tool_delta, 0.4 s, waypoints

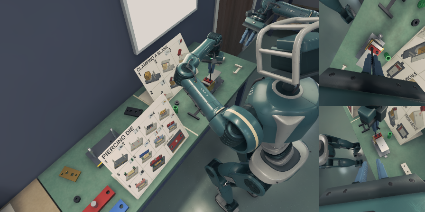R 389 706 981, -46 82 -33, -57 0 82, 26. L 203 821 903, 0 100 -1, -95 0 30, 5. Base. Camera 1814, -9 77 63, 99 12 0

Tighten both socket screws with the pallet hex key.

R500500500500500500500 L500501488500500490495 B500500500
